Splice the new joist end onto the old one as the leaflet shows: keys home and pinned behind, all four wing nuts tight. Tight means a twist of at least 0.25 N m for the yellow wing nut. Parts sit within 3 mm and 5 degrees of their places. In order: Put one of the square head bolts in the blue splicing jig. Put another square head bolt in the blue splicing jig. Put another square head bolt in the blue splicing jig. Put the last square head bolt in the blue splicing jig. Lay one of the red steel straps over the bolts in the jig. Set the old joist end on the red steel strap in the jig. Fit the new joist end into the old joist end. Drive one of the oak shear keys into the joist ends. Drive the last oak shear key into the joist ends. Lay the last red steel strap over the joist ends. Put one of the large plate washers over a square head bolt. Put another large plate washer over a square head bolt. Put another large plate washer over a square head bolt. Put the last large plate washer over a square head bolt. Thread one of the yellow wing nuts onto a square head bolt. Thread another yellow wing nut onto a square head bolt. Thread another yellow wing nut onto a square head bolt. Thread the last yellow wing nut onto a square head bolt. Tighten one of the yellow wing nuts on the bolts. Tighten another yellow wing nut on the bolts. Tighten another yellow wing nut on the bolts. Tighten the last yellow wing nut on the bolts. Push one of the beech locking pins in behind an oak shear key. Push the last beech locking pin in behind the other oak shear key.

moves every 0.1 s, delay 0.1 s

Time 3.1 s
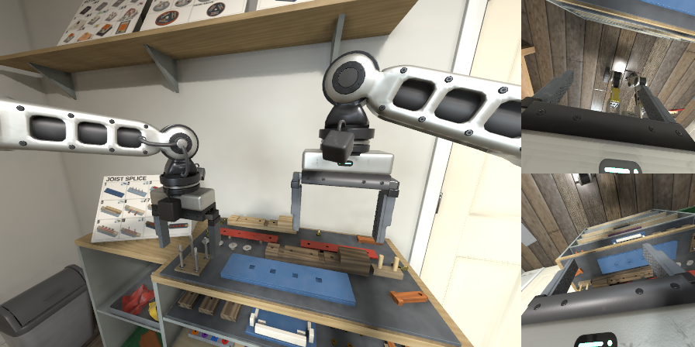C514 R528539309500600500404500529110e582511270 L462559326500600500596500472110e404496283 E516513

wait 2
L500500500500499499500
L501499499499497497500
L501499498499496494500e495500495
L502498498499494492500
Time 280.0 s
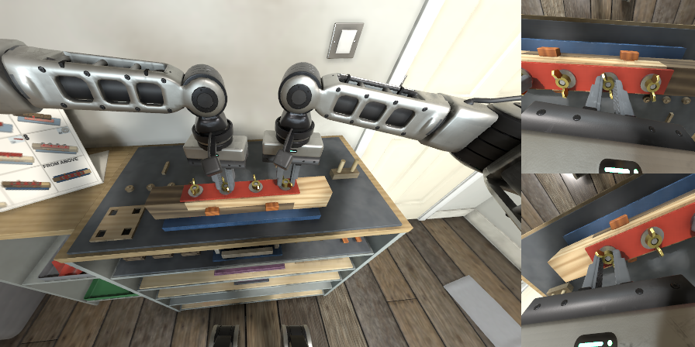C545 R514577318500600500401500516018e582532298 L478577315500600500401500516019e409511295 E500545

R500501499500522500500 L499501500500522501500
R500501499500513500500 L499501500500513501500
hold
hold
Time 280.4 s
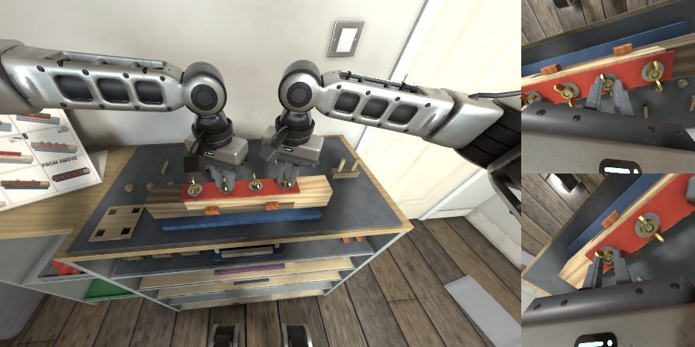C546 R514577318500600501408500539019e582531298 L478577315500600500408500539019e409512295 E500545

R500501499499503500521 L499501500500503500521
hold
hold
hold
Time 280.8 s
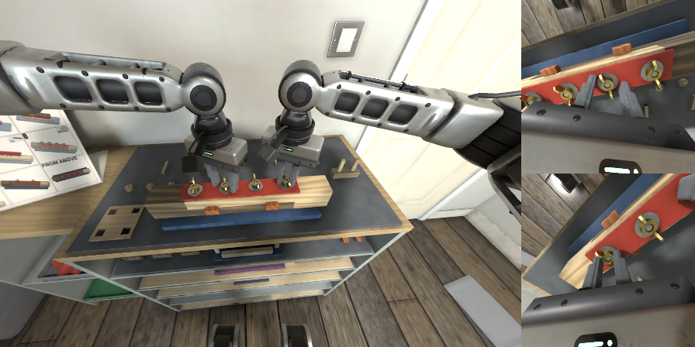C546 R514577318500600500408500540019e583531298 L478577315500600500409500541040e409512295 E500545

L500500500
hold
R500500500
hold
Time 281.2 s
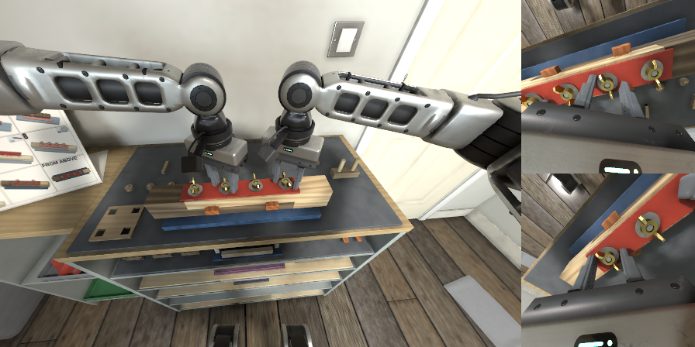C546 R514577318500600500409500541040e583531298 L478577315500600500409500542040e409512295 E500545

hold
hold
R500488500 L500488500
R501474500500499500500 L499475499e499486496
R504461501501495500500 L495461499e496479492
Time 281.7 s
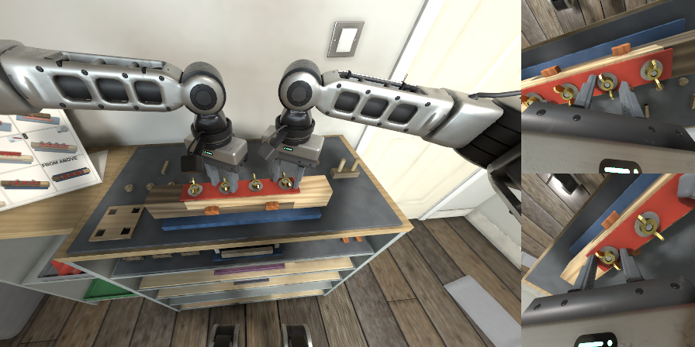C546 R514575318500600500409500542040e582530298 L478575315500600500409500542040e409511295 E500545

R509457504500489500500e503470497 L488455498
R519467511500476499500e511474493 L471461497
R528482518500464500488e517483490 L454474496
R534498522499458500500e520493489 L443489493
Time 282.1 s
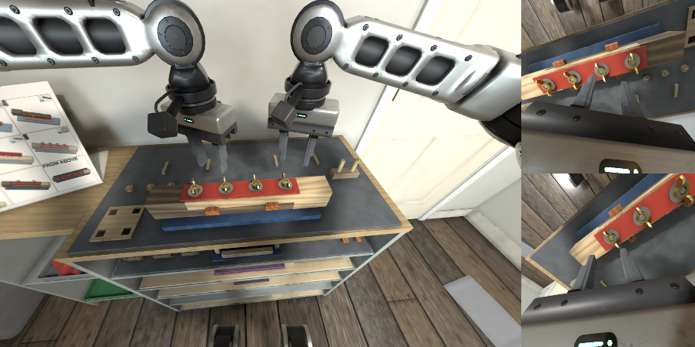C545 R518559320500600501403500523040e584520297 L471559315500600500409500542040e403504289 E500545

R535507523500456500500 L439500490
R535513523500455500500 L437505490
R534515523500456499500 L438505492
R535516522500456499500 L440507493
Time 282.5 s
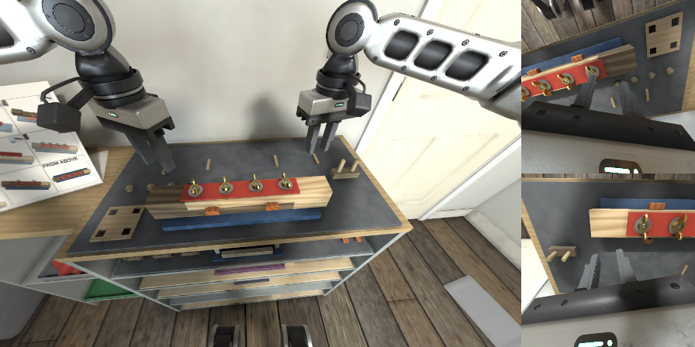C545 R533561330500600500408500461028e593521292 L446556311501600500409501542040e384510273 E500545

R535515522500455500500 L446511493
R535514522500455500500e511504492 L465517495
R534514521501456500500 L484521497e494506487
R534516521501456500500 L496514499e498499495
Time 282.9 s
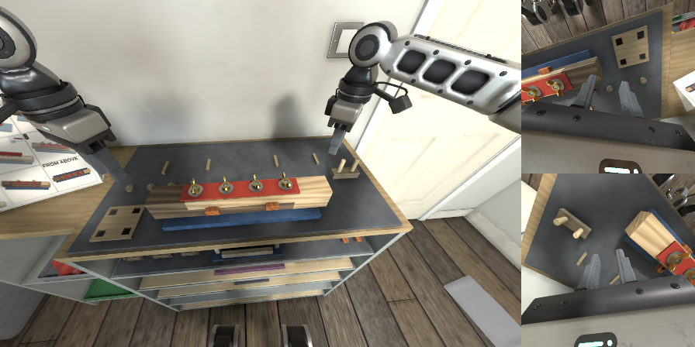C545 R548567339500600499451499413028e598524289 L424561309501600500409501542040e374518258 E500545

R533519520500459500500 L500504500e500499500
R522523514500472499500
R510522507501486499500
R503514502
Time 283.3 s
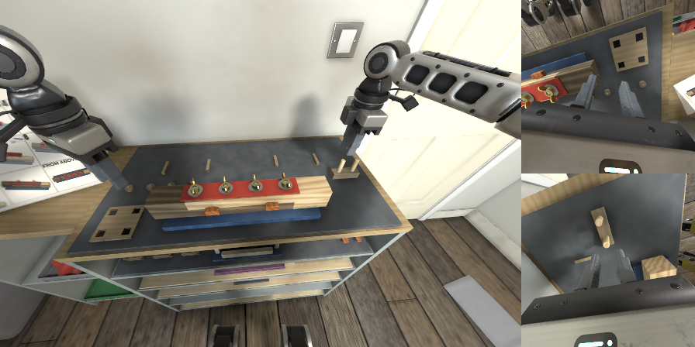C546 R561576347500600499504499400028e600527287 L423565308500600500409500542040e373518257 E500545

hold
R499500500
R499500500
hold
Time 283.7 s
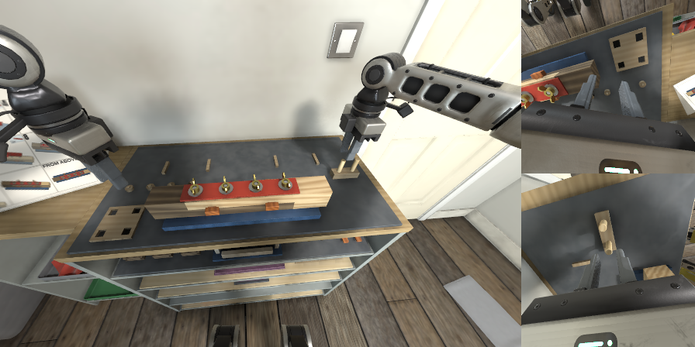C546 R562579347500600500508500400028e601529287 L423565308500600500409500542040e373518257 E500545

hold
R500508499
R499517499499500501500
R499521499
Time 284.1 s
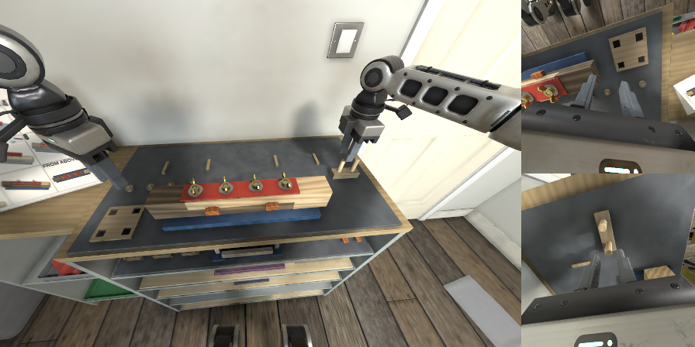C545 R562582347500600500508500400028e601529287 L423565308500600500409500542040e373518257 E500545

R498519500
R498511500
R499504500
hold
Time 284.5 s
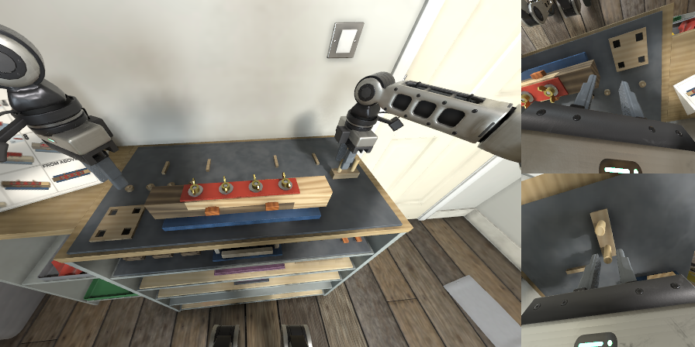C546 R561588347500600499508499400028e601533287 L423565308500600500409500542040e373518257 E500545

R500500500500500500472
hold
hold
hold
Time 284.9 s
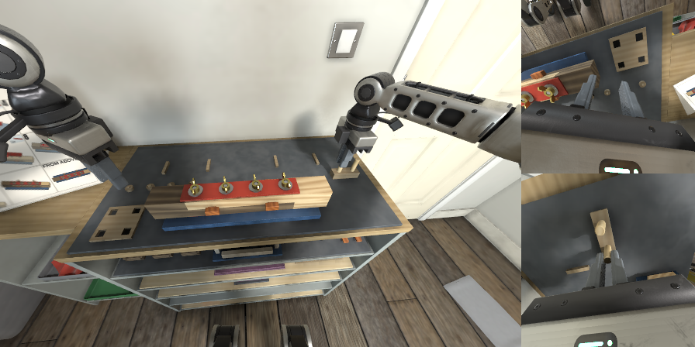C546 R561588347500600499508499400011e601533287 L423565308500600500409500542040e373518257 E500545

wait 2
R500489500
R500479500
R500475500
R500479500
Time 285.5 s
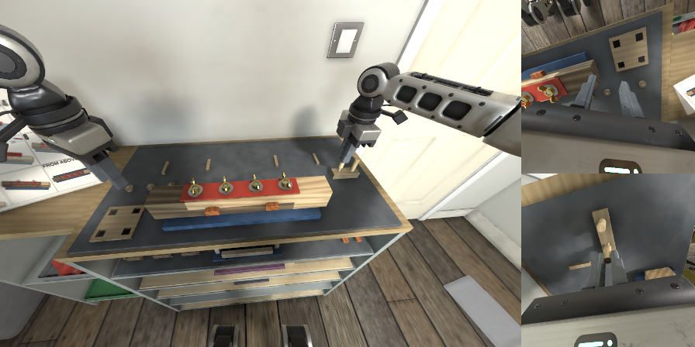C545 R561582347500600500508500400011e601531287 L423565308500600500409500542040e373518257 E500545

R500487500
hold
hold
R500500500
R499498500
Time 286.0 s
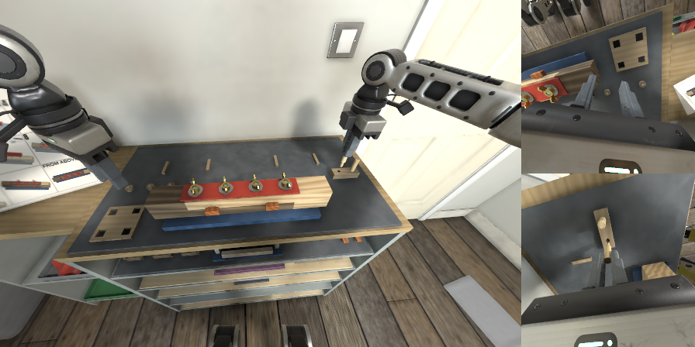C546 R561578347500600499508499400011e600529287 L423565308500600500409500542040e373518257 E500545

R495490499
R487482497
R468481493
R450486488
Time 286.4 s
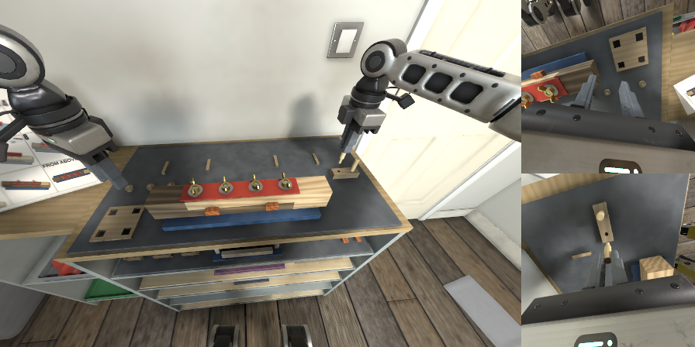C546 R557573346500600500508500400011e599527288 L423565308500600500409500542040e373518257 E500545

R440492485e475494516
R438496485e469494518
R437496486500500500500e464494518
R436494486
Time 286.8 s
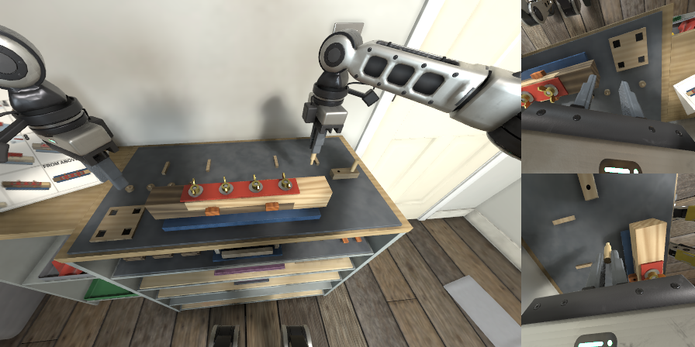C545 R531569340500600500508500400011e589525295 L423565308500600500409500542040e373518257 E500545

R434494485
R432497484
R431498485
R432497486
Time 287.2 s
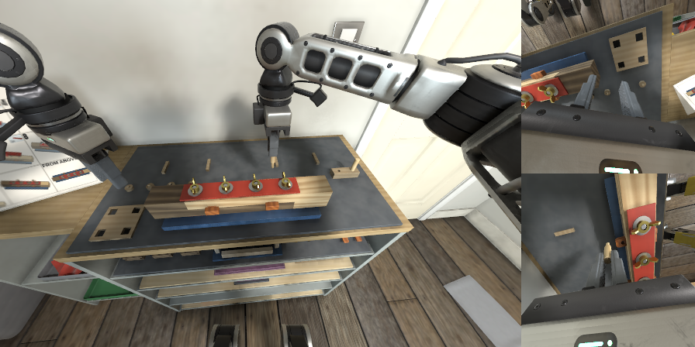C546 R502567334500600499508499400011e569523302 L423564308500600500409500542040e373518257 E500545

R434497486501500500500e441493501
R438498485e444492496
R448501485
R461505487
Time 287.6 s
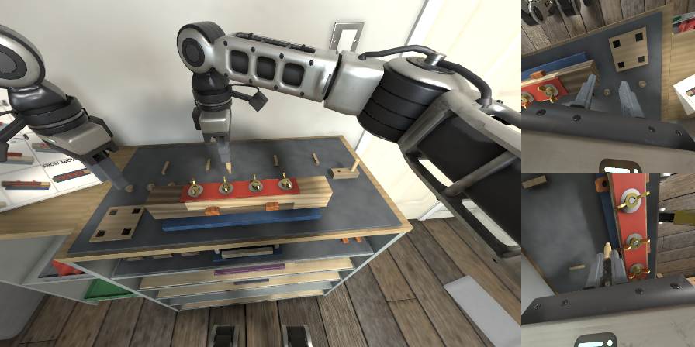C545 R475566328501600500508500400011e544521303 L423565308500600500409500542040e373518257 E500545

R479510490
R494513492
R501510495
hold
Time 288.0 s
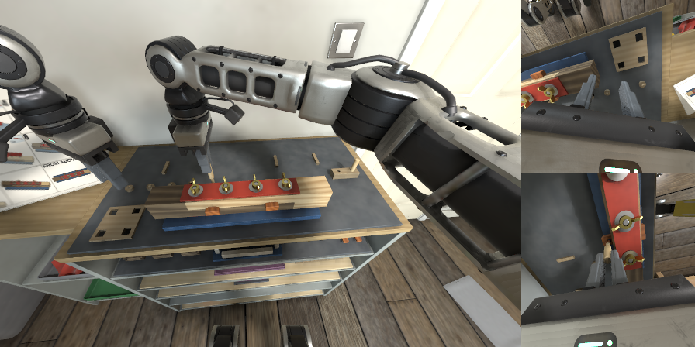C546 R467571324500600500508500400011e535523301 L423565308500600500409500542040e373518257 E500545

hold
hold
R500500500
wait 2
R500502499
R501504499
